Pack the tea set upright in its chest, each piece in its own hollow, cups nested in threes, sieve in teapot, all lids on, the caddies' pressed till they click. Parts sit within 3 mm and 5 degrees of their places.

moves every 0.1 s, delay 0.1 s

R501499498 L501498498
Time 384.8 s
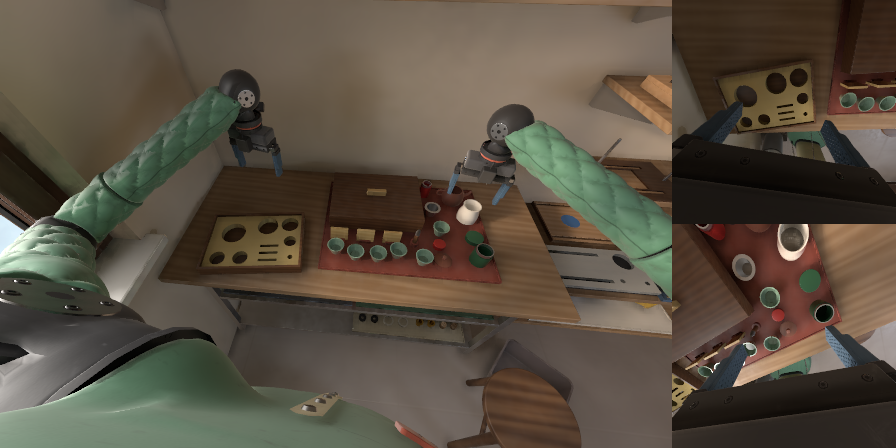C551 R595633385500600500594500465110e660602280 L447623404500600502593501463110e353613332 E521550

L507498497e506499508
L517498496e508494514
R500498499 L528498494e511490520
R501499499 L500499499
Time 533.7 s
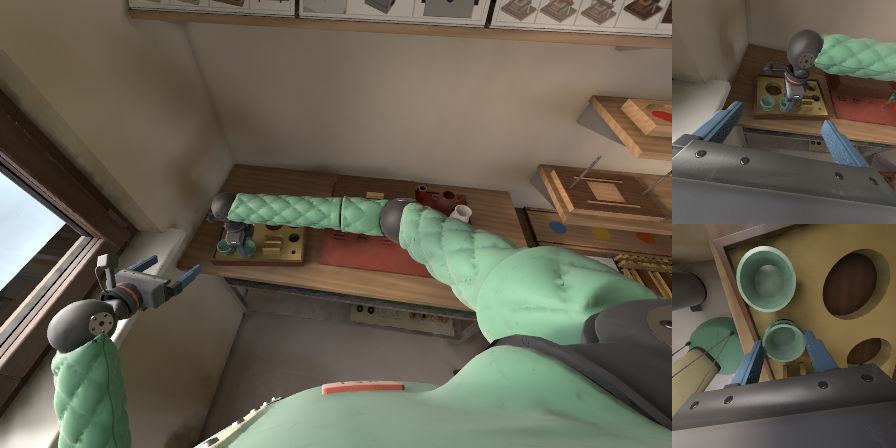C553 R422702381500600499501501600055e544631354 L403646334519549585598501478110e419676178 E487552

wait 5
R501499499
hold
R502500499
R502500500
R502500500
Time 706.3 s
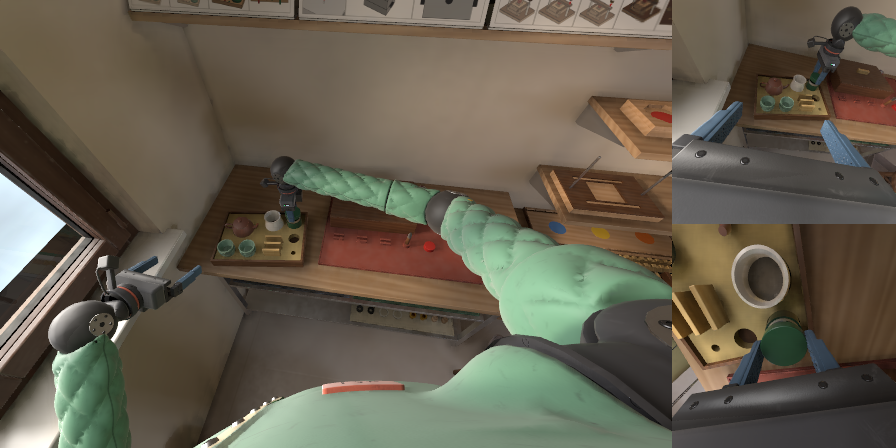C553 R460696414499600500501500600057e572628356 L403647334519549585598501478110e419676178 E487552

R501502499
R501501499
hold
hold
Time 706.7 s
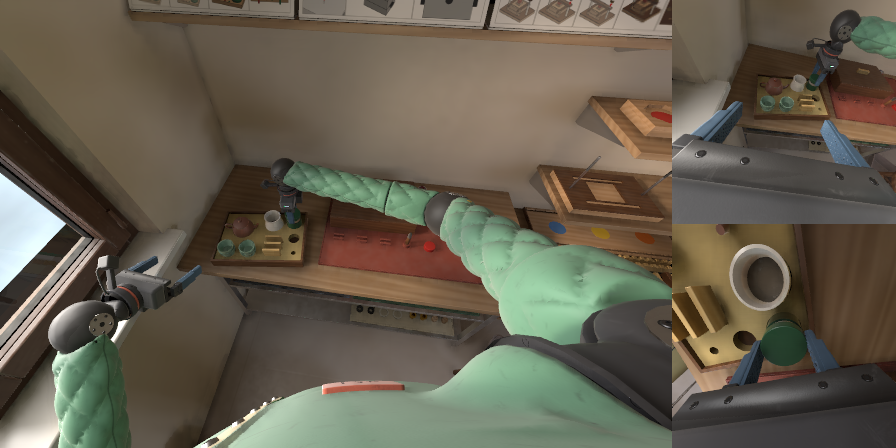C553 R460697414499600500501500600057e572628356 L403647334519549585598501478110e419676178 E487552

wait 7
R502498499
hold
R502499499
R501500499
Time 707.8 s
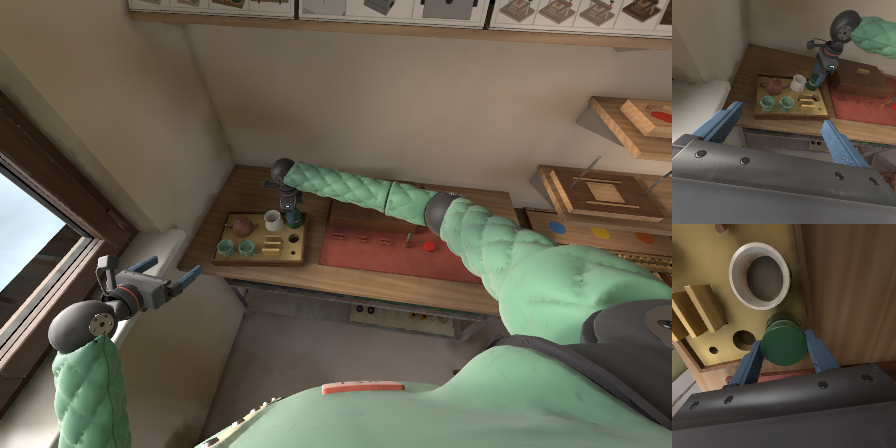C553 R460697414499600500501500600057e572628356 L403647334519549585598501478110e419676178 E487552

R501501499
hold
R501501499
hold
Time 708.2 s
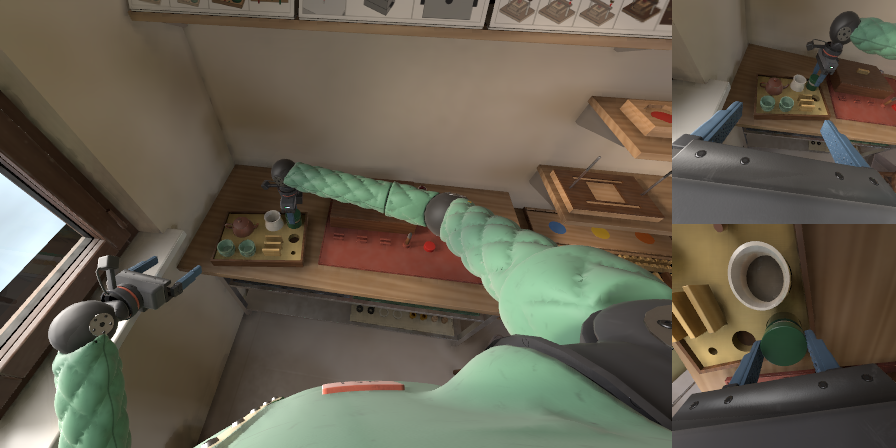C553 R460698414499600500501500600057e572628356 L403647334519549585598501478110e419676178 E487552

R501501499
R501500499
R501501499
hold
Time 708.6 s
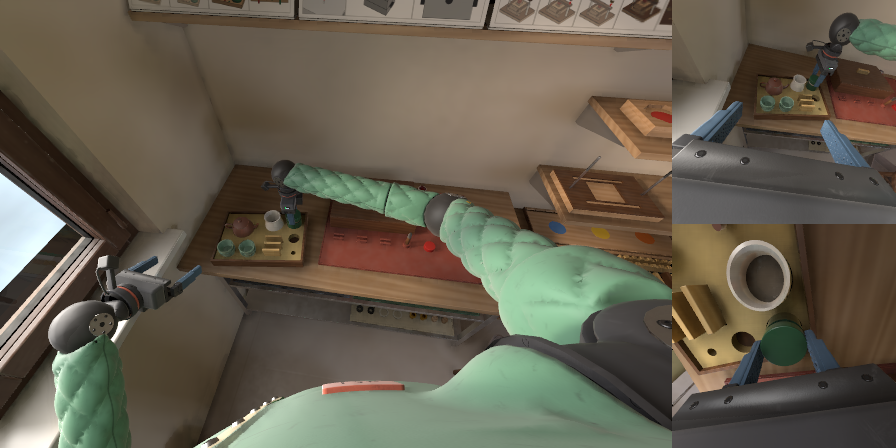C553 R460699413499600500501500600057e572629356 L403647334519549585598501478110e419676178 E487552

R501501500
R501501500
R501501499
R501501499
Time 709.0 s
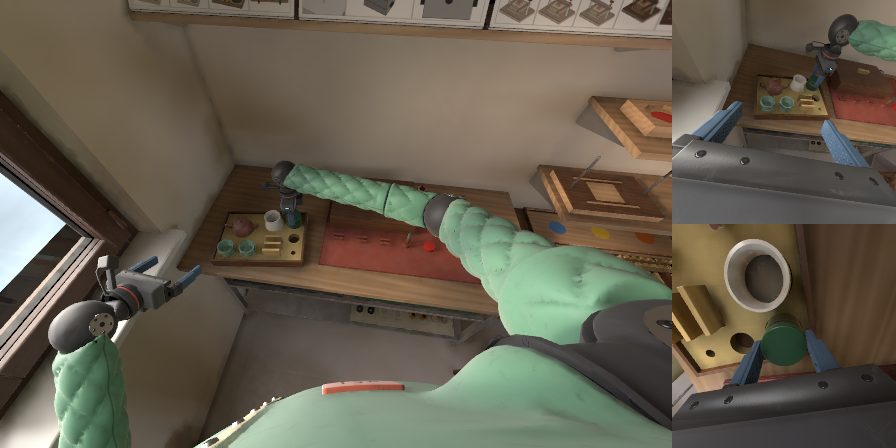C553 R460700414499600500501500600057e572629356 L403647334519549585598501478110e419676178 E487552

R501501499
R501501499
R501501499
hold
R501498499
hold
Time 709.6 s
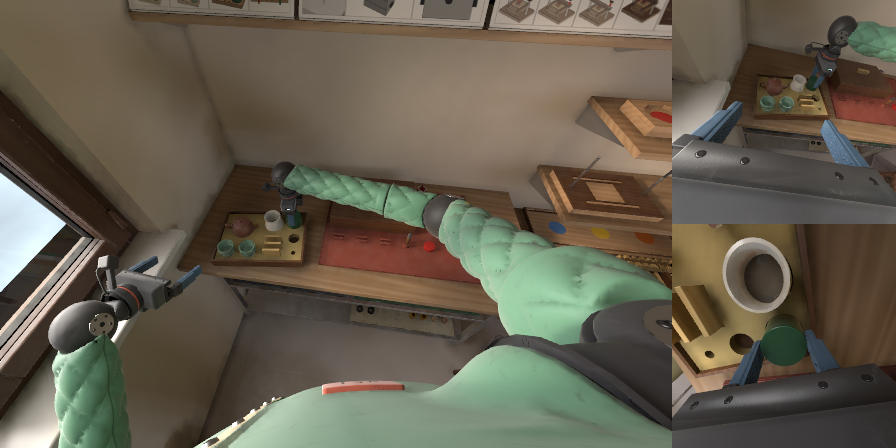C553 R460701414499600500501500600057e571629356 L403647334519549585598501478110e419676178 E487552

hold
hold
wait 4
R501499500
hold
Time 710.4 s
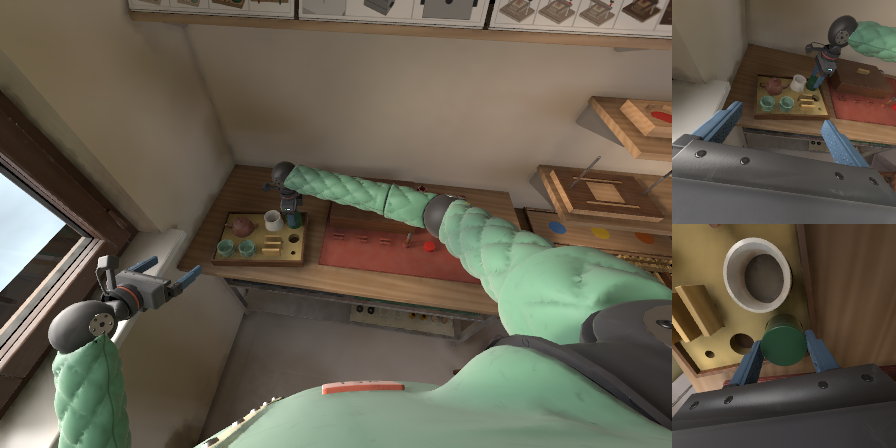C553 R460701414499600500501500600057e572629355 L403647334519549585598501478110e419676178 E487552

hold
R501500499501500501490
R501501499
R502502499500500500500
R502503499
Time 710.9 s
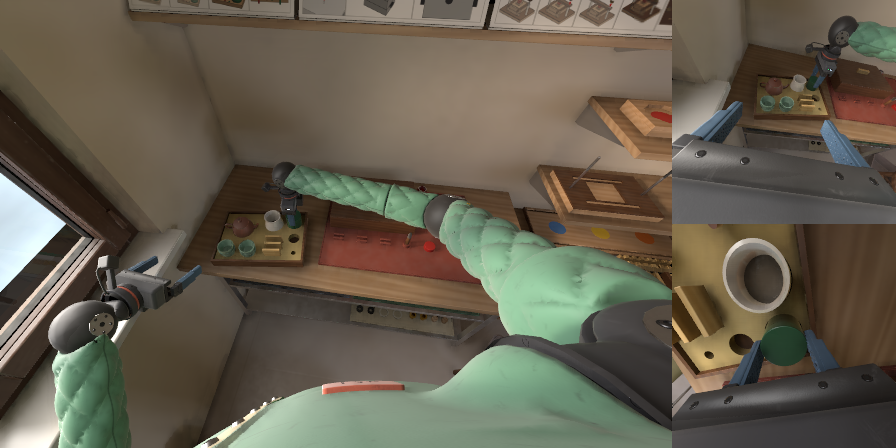C553 R460701414498600501501499600057e572629355 L403647334519549585598501478110e419676178 E487552

R502505499
R502506499
R502507499
hold
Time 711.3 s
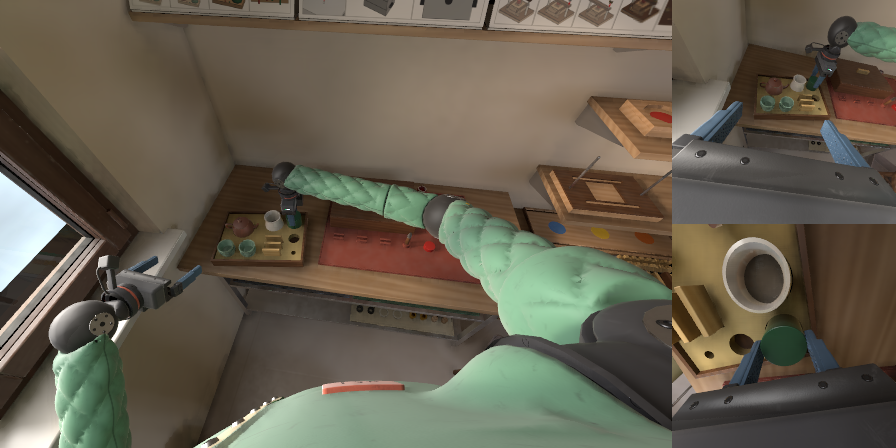C553 R460701414499600500501500600057e571630356 L403647334519549585598501478110e419676178 E487552

hold
hold
R502507499
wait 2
R502508499
R503509499
R503510499
R502512499
hold
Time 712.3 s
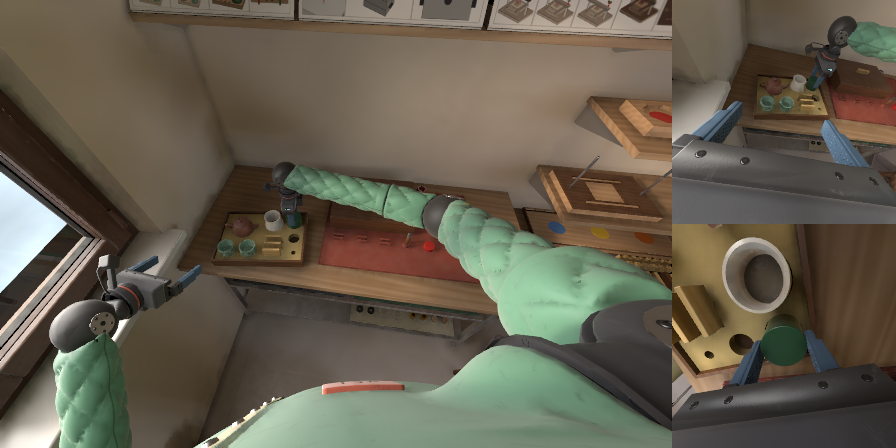C553 R460701415499600500501500600057e570630356 L403647335519549585598501478110e419676179 E487552

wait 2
R502513499
R502514499
R502516499
R502517499
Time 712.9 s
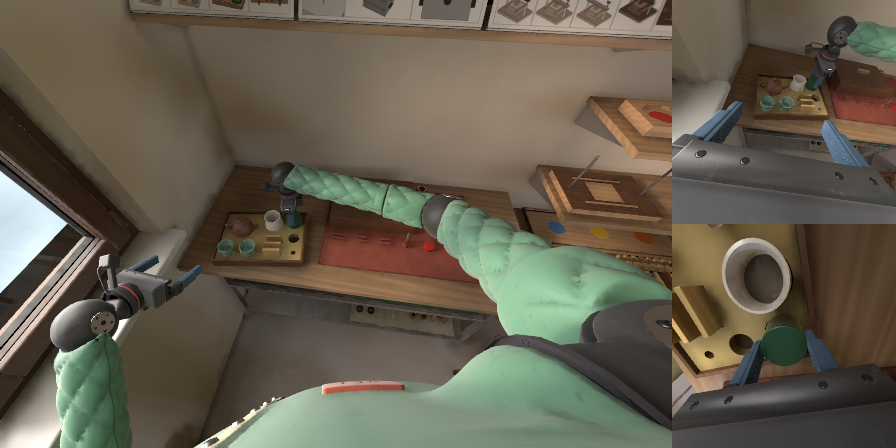C553 R460701415499600500501500600057e570630357 L403647335519549585598501478110e418676180 E487552

hold
hold
hold
R503515498
R503512498
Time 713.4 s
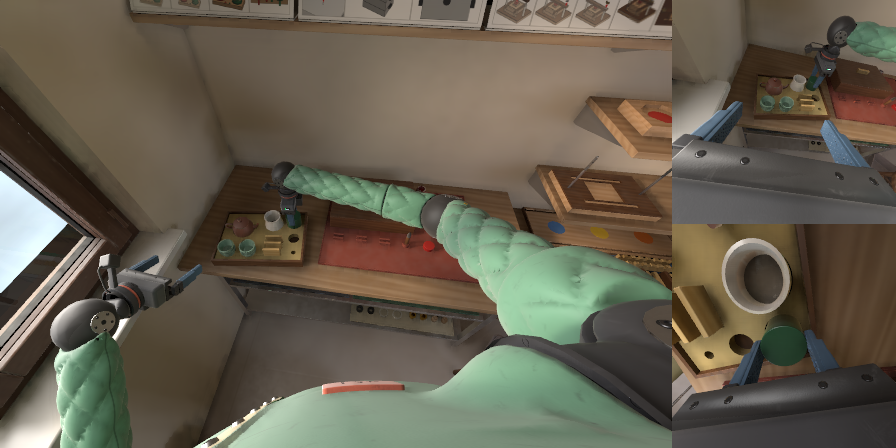C553 R460701416499600500501500600057e569630357 L403647336519549585598501478110e418676180 E487552

R503509498
R503506498
R503502498
R503500498
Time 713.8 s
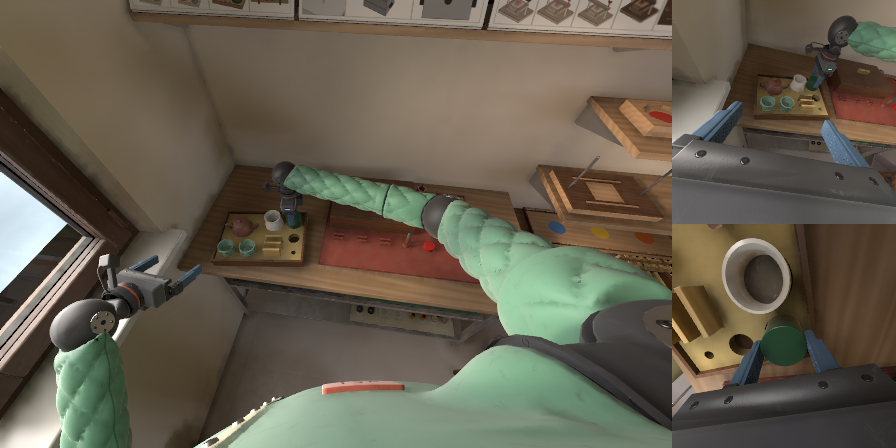C553 R460701415499600500501500600057e571630356 L403647335519549585598501478110e418676179 E487552

R502498498
R502496498
R502495499
R502496499
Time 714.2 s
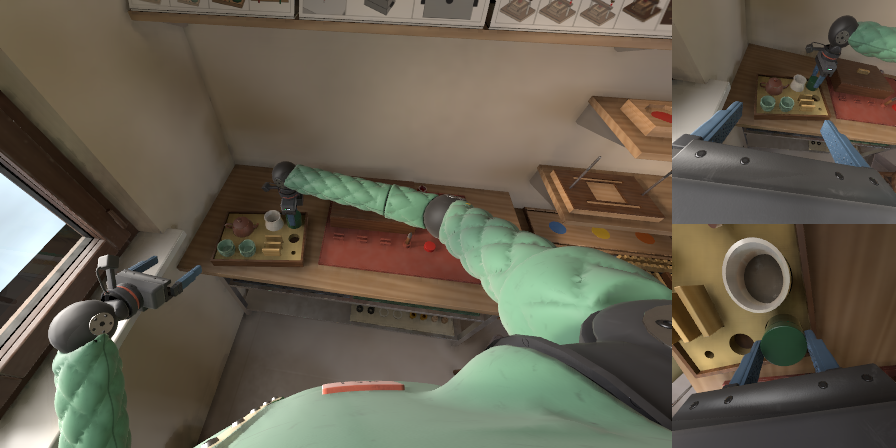C553 R460700414499600500501500600057e572629355 L403646334519549585598501478110e419676178 E487552

R501496499
R500497499
hold
hold
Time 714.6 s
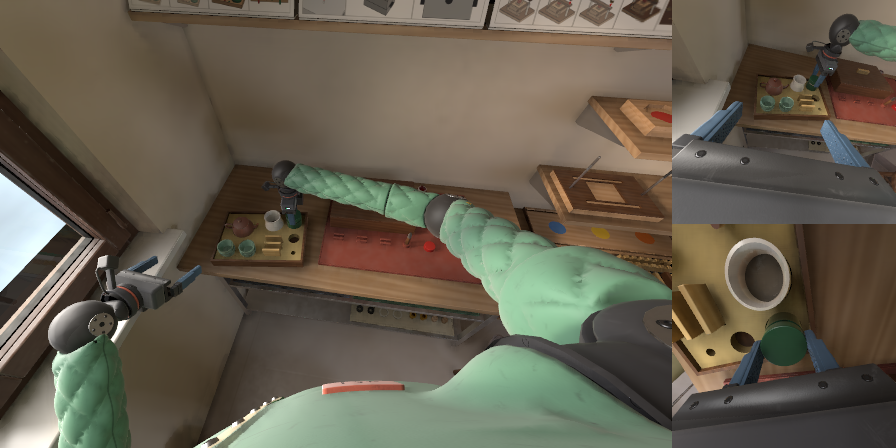C553 R461699414499600501501500600057e572629356 L403646334519549585598501478110e419676178 E487552

hold
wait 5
R501497499500500500504
R501495499
R501491499
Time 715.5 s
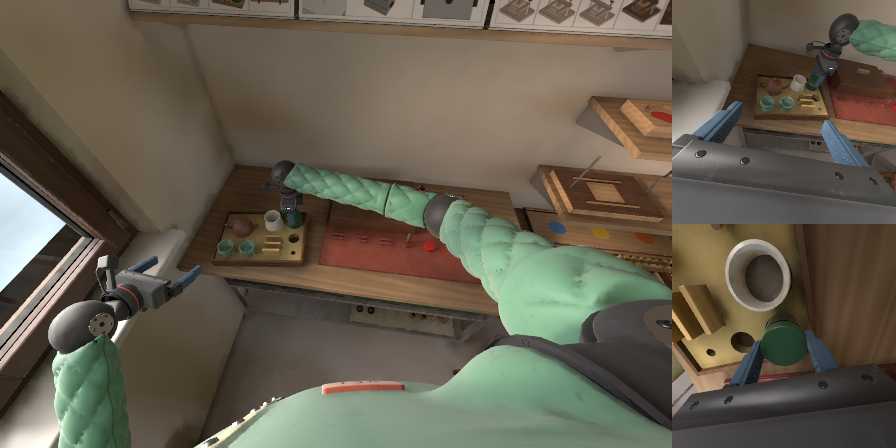C553 R460699414499600500501500600057e572629356 L403647334519549585598501478110e419676178 E487552

R501489499
R500485499
R500483499
R500481500
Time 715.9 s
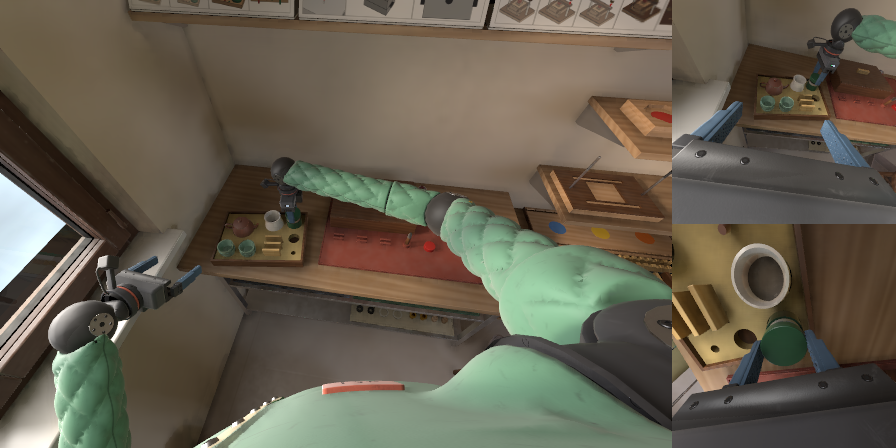C553 R460694413499600500501500600057e573627357 L403647334519549585598501478110e419676178 E487552

R502481500
R502483499
R502487499
R502491499
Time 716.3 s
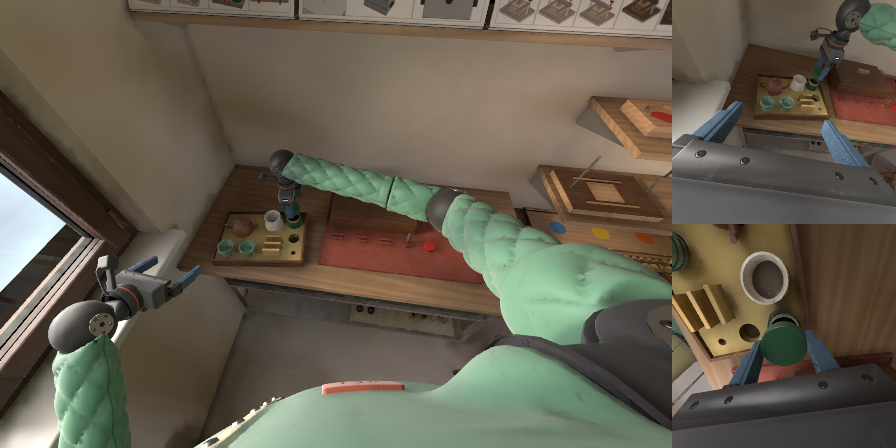C553 R460688414499600501501499600057e574626358 L403647334519549585598501478110e419676178 E487552

R501494500
R501498499
R501502499
R501507499
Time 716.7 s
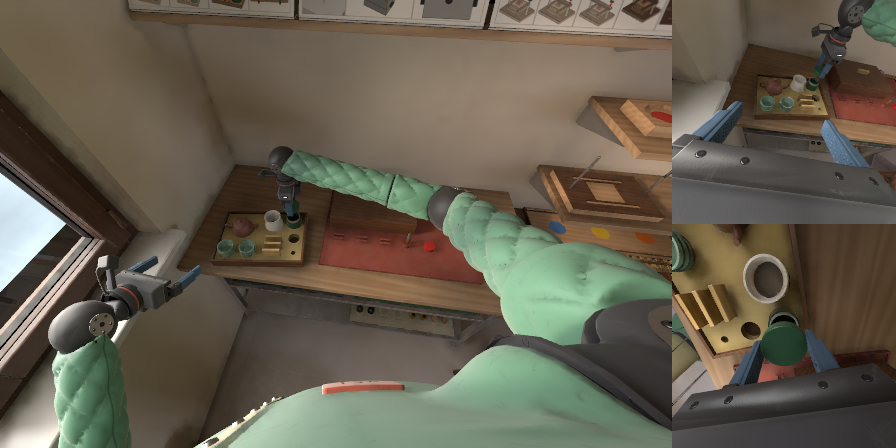C553 R460686414499600500501500600057e574625358 L403647334519549585598501478110e419676178 E487552

R501510499
R501514499
R501515500
R501514500
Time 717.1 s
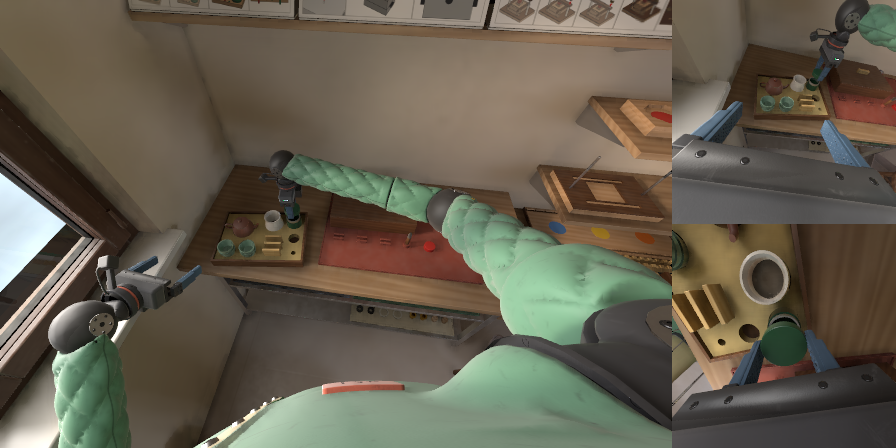C553 R460691414499600500501500600057e573627357 L403647334519549585598501478110e419676178 E487552

R502511499
R502508499
R501505499
R500503499e496499501
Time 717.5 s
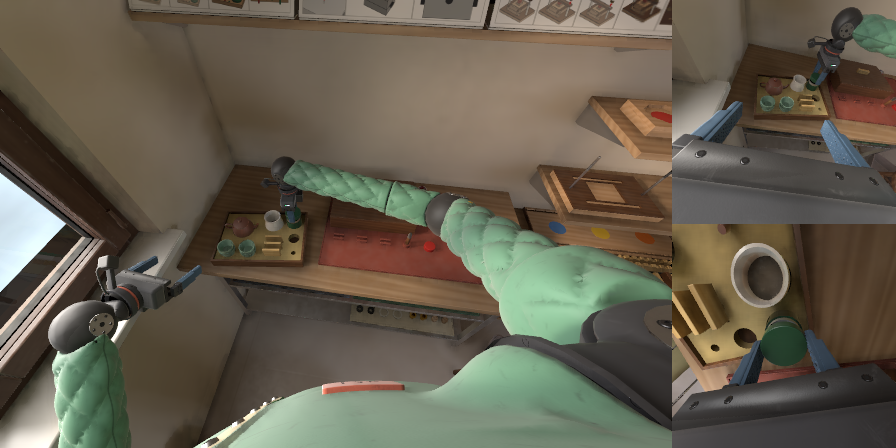C553 R461696414499600500501500600057e572629356 L403647334519549585598501478110e419676178 E487552

R501502499
hold
R501499499
hold
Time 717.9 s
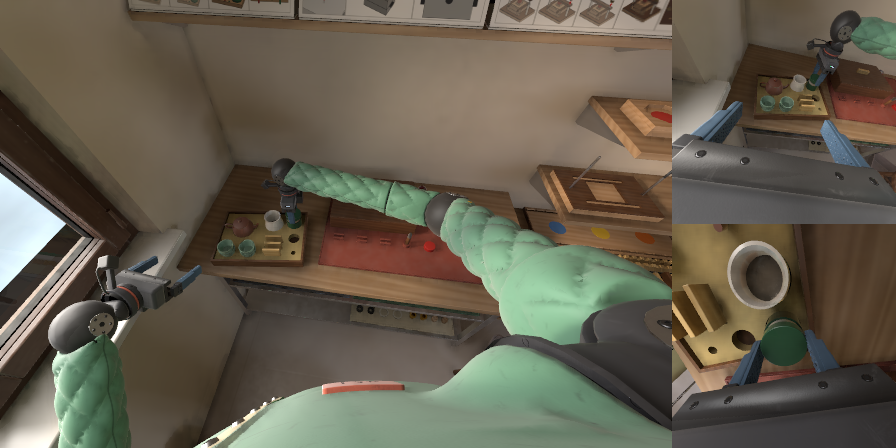C553 R461698414499600500501500600057e572628356 L403646334519549585598501478110e419676178 E487552

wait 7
R500498499
hold
hold
R501499499
R501500499
R501501499
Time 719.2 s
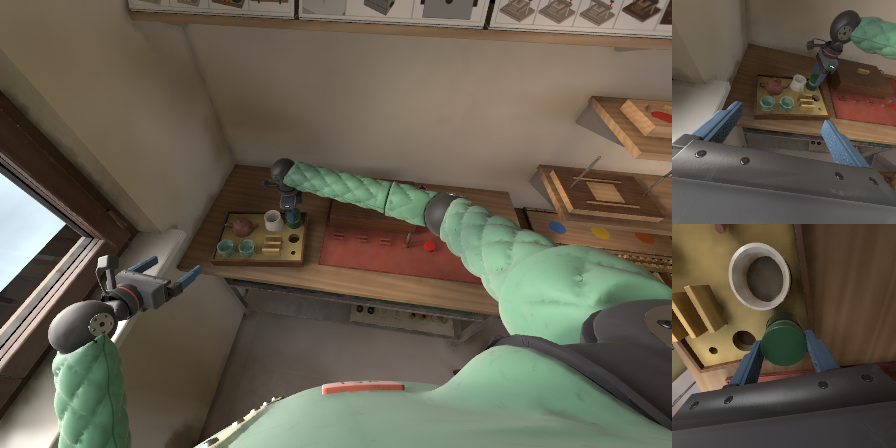C553 R460697414499600500501500600057e572628356 L403646334519549585598501478110e419676178 E487552

R501501499
R501501499
R501501500
hold
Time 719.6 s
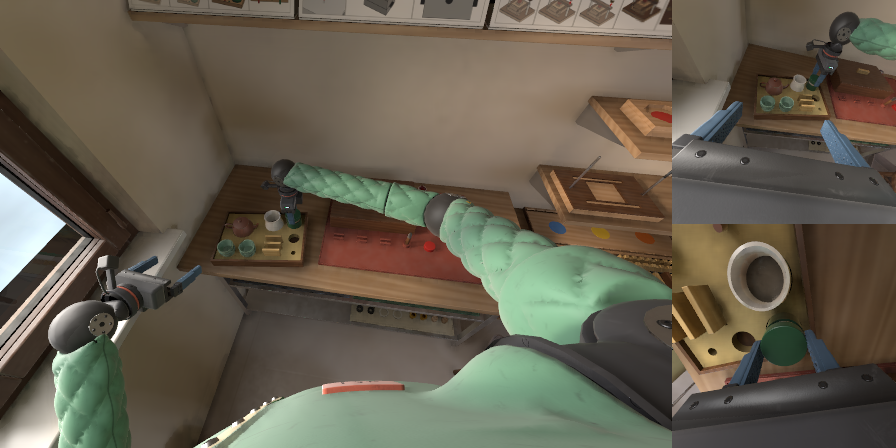C553 R460699414499600500501500600057e572629356 L403646334519549585598501478110e419676178 E487552

R501500499
R501501499
R501502499
R501501499
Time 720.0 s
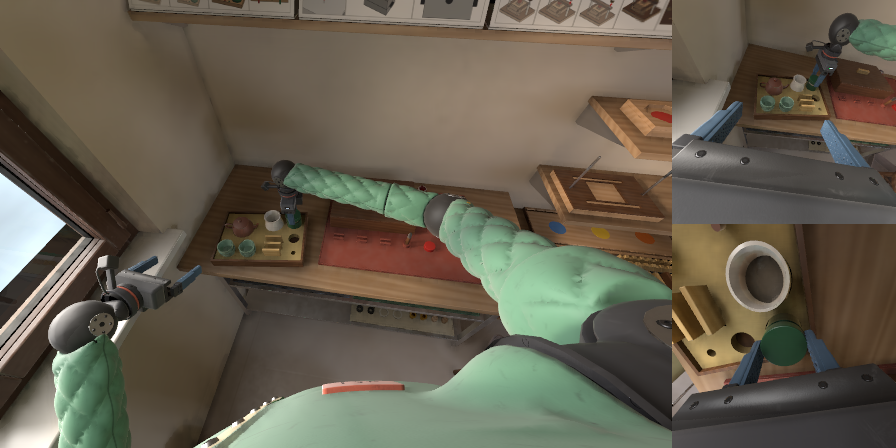C553 R460699414499600500501500600057e572629356 L403646334519549585598501478110e419676178 E487552

R501501499
R502501499
R502501499
R501500499
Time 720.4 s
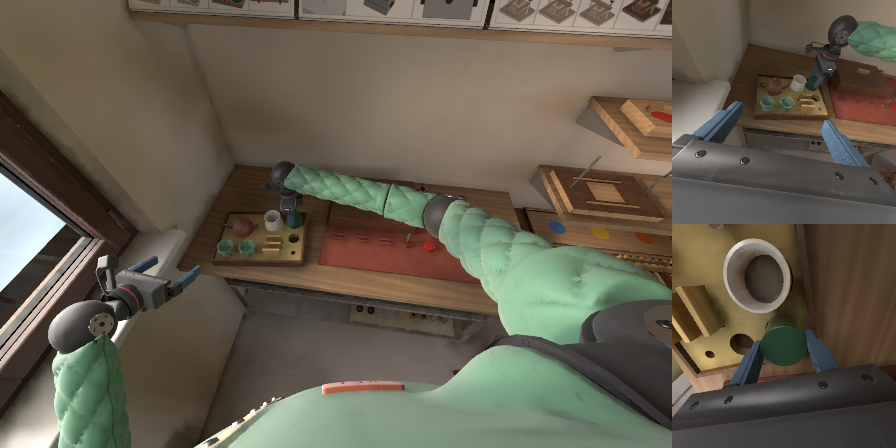C553 R460700414499600500501500600057e572629355 L403646334519549585598501478110e419676178 E487552

R501501499
hold
R501498499
hold
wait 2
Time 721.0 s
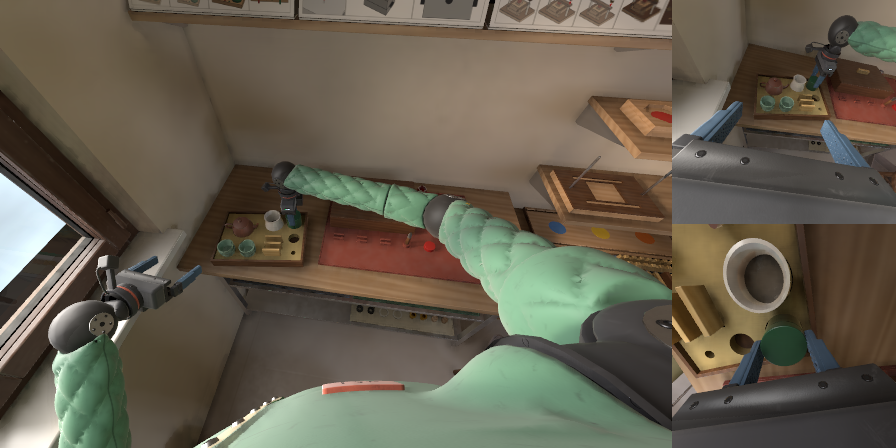C553 R460700414499600500501500600057e571629355 L403647334519549585598501478110e419676178 E487552

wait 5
R501499499
hold
R501499499500500500515
R501499499500500500506
hold
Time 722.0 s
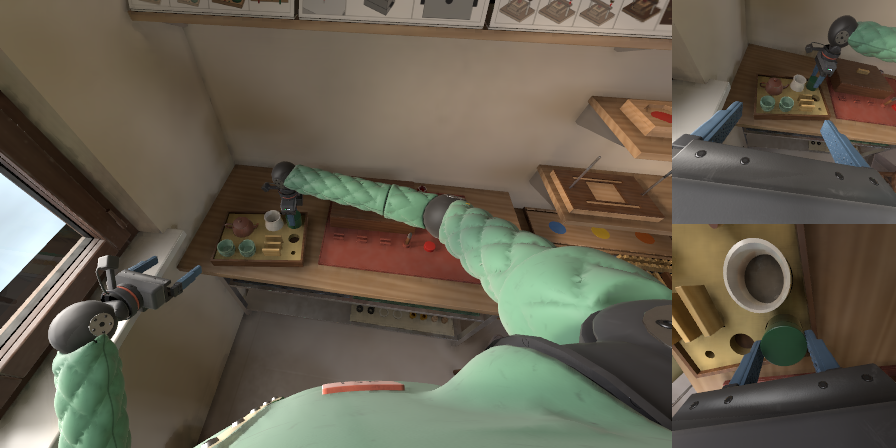C553 R460700414499600500501500600057e571629355 L403646334519549585598501478110e419676178 E487552

hold
hold
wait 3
R502497500
R502495500
